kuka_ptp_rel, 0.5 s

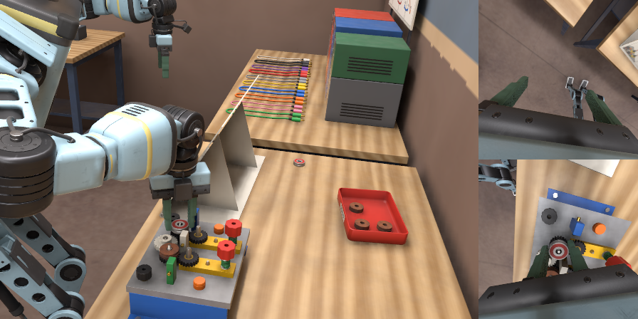R joints 74 83 -61 127 81 -86 -49, 355 -390 115, 0 0 -100, 100 4 0, 36. L joints 115 75 -86 117 -87 95 -137, 412 381 208, 0 0 -100, 0 -100 0, 110. Torso joints 444. Base. Camera 243 -1173 654, 25 86 -45, 97 -25 6

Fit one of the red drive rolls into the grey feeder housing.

R: PTP_REL {A1 -0.76, A2 -0.12, A3 -0.45, A4 -0.10, A5 -0.85, A6 0.87, A7 0.11}
R: GRIP(26.0)
